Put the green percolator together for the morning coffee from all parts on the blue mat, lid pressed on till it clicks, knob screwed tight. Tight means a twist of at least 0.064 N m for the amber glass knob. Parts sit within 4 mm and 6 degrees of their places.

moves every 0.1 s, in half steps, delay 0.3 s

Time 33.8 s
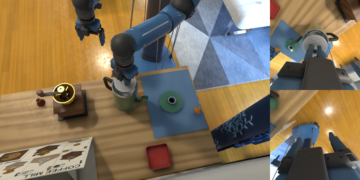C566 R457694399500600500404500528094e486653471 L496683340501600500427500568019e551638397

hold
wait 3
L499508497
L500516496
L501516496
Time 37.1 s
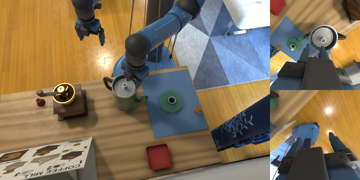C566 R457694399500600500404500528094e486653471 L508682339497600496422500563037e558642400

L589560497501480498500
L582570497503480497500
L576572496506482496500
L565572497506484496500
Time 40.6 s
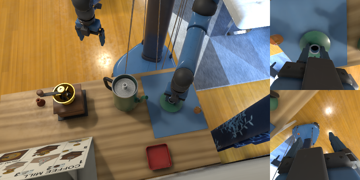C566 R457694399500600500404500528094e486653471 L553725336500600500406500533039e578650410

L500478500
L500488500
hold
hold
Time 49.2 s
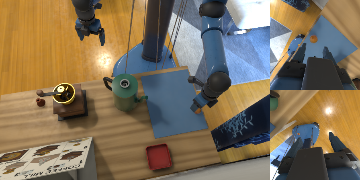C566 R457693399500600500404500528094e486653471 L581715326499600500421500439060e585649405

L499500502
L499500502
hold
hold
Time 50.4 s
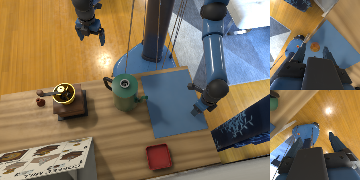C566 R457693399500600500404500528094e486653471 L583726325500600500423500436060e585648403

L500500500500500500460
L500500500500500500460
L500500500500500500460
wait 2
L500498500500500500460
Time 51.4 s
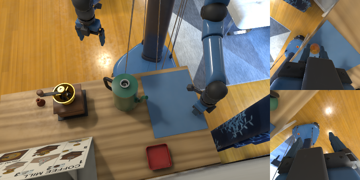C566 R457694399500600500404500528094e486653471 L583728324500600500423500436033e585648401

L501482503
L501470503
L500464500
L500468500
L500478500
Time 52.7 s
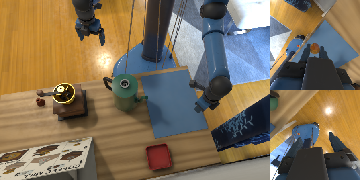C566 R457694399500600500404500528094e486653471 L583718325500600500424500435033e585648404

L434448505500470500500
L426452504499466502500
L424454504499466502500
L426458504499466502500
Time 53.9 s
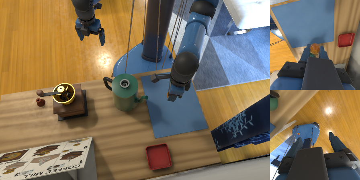C566 R457694399500600500404500528094e486653471 L542688327499600497486497401033e573647402

L427466511501466503500
L423470516501464503500
L420474521502464501500
L418480525504466501500
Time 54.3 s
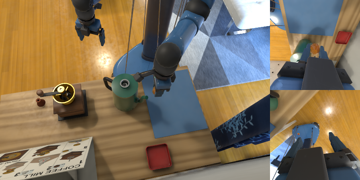C566 R457694399500600500404500528094e486653471 L527679329498600496512496401033e567644398

L421488528504468500500
L427498528504472500500
L442510525503478499500
L458520521503482499500
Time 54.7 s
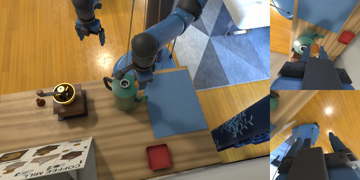C566 R457694399500600500404500528094e486653471 L509674334498600498538499408033e558640396

L478520513502486501500
L492518505500492500500
L497512501
hold
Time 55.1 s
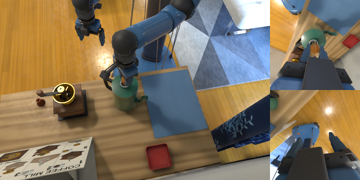C566 R457694399500600500404500528094e486653471 L497677339500600500553500415033e551637396

hold
hold
hold
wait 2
L502506501
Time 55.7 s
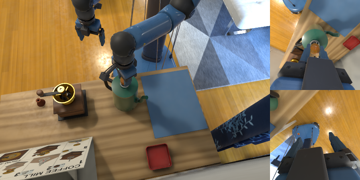C566 R457694399500600500404500528094e486653471 L496679339500600500555500416033e550637396

L499512502
L499514502
L499512502
L500510500
L500506500
hold
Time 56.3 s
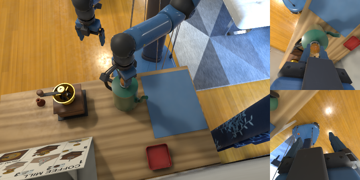C566 R457694399500600500404500528094e486653471 L496682339500600500555500416033e550637396

hold
L500504500500522500500
L500504500500550500500
L500504500500576500500
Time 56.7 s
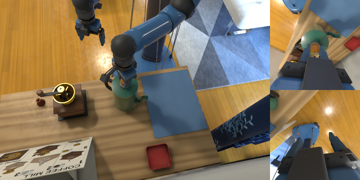C566 R457693399500600500404500528094e486653471 L496683340500600500555500416033e551638396

L500504500500598500500
L500504500500608500500
L500504500500610500500
L500504500500610500500
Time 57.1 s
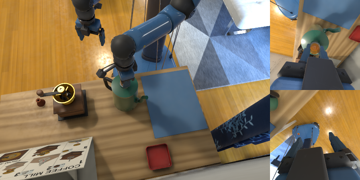C566 R457693399500600500404500528094e486653471 L496683339500600500523500403033e551637396

L500504500499610502500
L500504500499610502500
L501504503500610500500
L501504503500608500500
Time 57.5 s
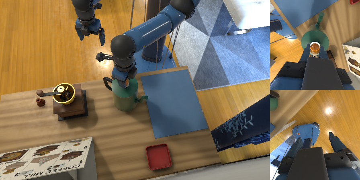C566 R457694399500600500404500528094e486653471 L496683339500600500444500417033e550637396

L501504503500608500500
L503504503500610500500
L503504503502610501500
L504504501502610501500
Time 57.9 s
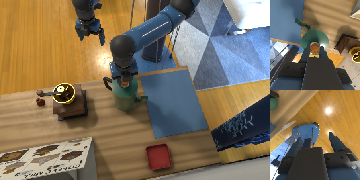C566 R457694399500600500404500528094e486653471 L496683339500600500401500485033e550637396

L504504501500610500500
L504504501500608500500
L504504501502610501500
L504504501501610498500
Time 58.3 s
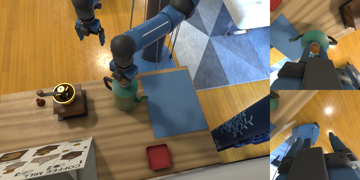C566 R457694399500600500404500528094e486653471 L496683339500600500423500564033e551638396

L504504500501608498500
L504504500503608499500
L504504500501610498500
L503504499500610500500
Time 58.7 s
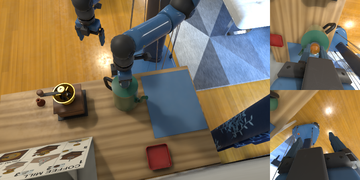C566 R457694399500600500404500528094e486653471 L496683340500600499495501600033e551638397

L503504499501610498500
L503504499501610498500
L501504498500608500500
L501504498500608500500
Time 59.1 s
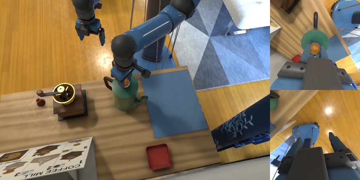C566 R457693399500600500404500528094e486653471 L496683340499600500571501571033e551638397

L501502498500606500500
L499502497500586500500
L499502497500562500514
L499502497498534499500
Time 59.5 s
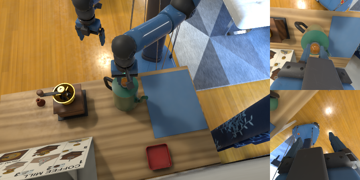C566 R457693399500600500404500528094e486653471 L497683340499600500600501495033e551638397

hold
L498502499500502500500
L498502499
hold
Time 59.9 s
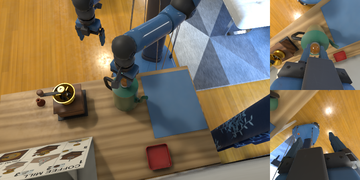C566 R457693399500600500404500528094e486653471 L497683340500600500586500449033e551638397

L500498500498496499500
L502498501500474500500
L502500501500448500500
L500500500500422500500
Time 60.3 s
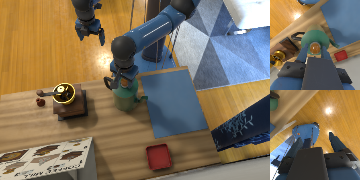C566 R457694399500600500404500528094e486653471 L496684339500600500586501449047e551638397

L500500500500402500500
L500498500500392500500
L500498500500392500500
L500498500500392500500
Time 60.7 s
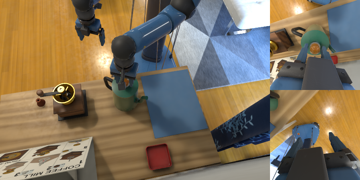C566 R457693399500600500404500528094e486653471 L496684339500600500599500484047e551638397

L500498500500392500500
L500498500500392500500
L500500500500392500500
L500500500500392500500
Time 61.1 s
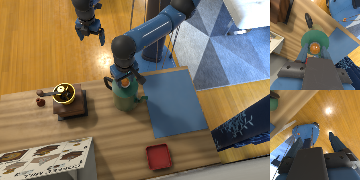C566 R457694399500600500404500528094e486653471 L496684339500600500578500562047e551638397

L500500500502392501500
L500498500502392501500
L502498501500392500500
L501500503500392500500
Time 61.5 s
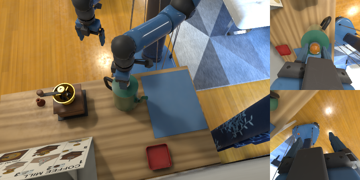C566 R457694399500600500404500528094e486653471 L496684339500600499507501600047e551638397

L499500502500392500500
L500498500500392500500
L500500500500392500500
L500500500500392500500
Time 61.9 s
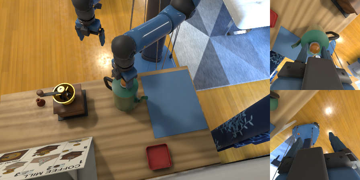C566 R457694399500600500404500528094e486653471 L497684339500600500431500572047e551638397

L500500500500392500500
L500498500500392500500
L500498500500392500500
L500498500500392500500
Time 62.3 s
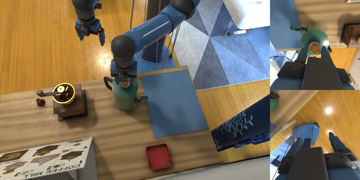C566 R457694399500600500404500528094e486653471 L496684339500600500400500497047e551638397

L500500500500392500500
L500500500500392500500
L500498500500392500500
L500498500500392500500
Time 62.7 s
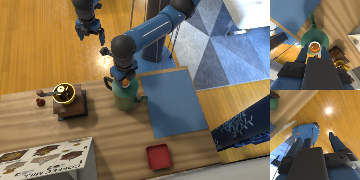C566 R457694399500600500404500528094e486653471 L496683339500600500435500424047e551638396

L500500500500396500500
L500500500500414500500
L502498501500436500500
L502498501500464500500
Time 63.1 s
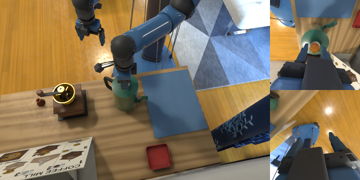C566 R457694399500600500404500528094e486653471 L496683339500600501513500401047e550637396

hold
hold
L500500500498500499460
L500500500498500499460
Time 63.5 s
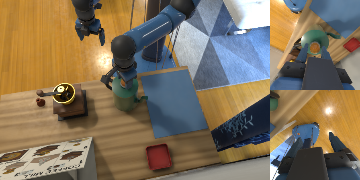C566 R457694399500600500404500528094e486653471 L496683339500600501559501419047e551637396

L499500502500500500460
hold
L500498500500500500460
hold
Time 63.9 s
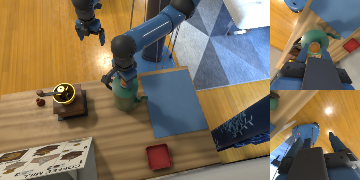C566 R457694399500600500404500528094e486653471 L496683339500600500559500420047e551638396

hold
hold
hold
hold
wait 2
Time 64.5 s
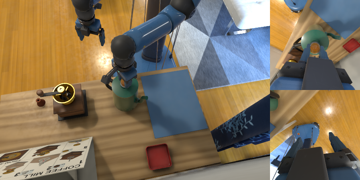C566 R457694399500600500404500528094e486653471 L496683339500600500559500420033e551638396

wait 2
L500498500500526500500
L499500502500556500500
L499500502500580500500
L499502502500598500500
L499504502500606500500
L499504502500608500500
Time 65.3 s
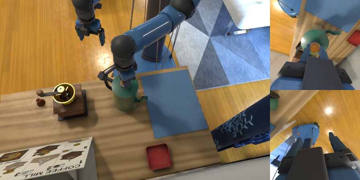C566 R457693399500600500404500528094e486653471 L496683339500600500534500406033e551638396

L499504502500608500500
L499504502500608500500
L500504500500608500500
L500504500500608500500
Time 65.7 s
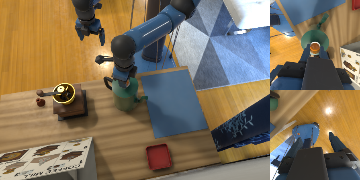C566 R457693399500600500404500528094e486653471 L496683339500600500455500411033e551638397

L500504500500608500500
L499504502500608500500
L499504502500608500500
L499504502500608500500
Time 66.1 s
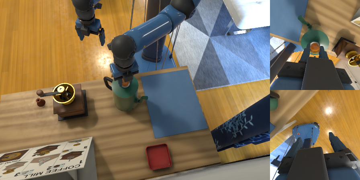C566 R457693399500600500404500528094e486653471 L496683339500600500404500473033e551638397

L499504502500608500500
L499504502500608500500
L499504502500608500500
L499504502500608500500
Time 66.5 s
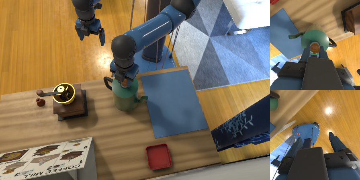C566 R457693399500600500404500528094e486653471 L496684339500600500415500553033e551638397

L499504502500608500500
L499504502500608500500
L499504502500608500500
L499504502500608500500
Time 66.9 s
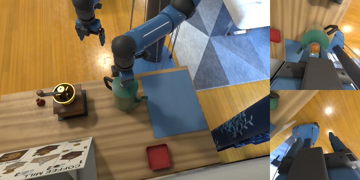C566 R457693399500600500404500528094e486653471 L497684339500600500483500598033e551638397

L499504502500608500500
L499504502500610500500
L499506502500610500500
L499506502500608500500
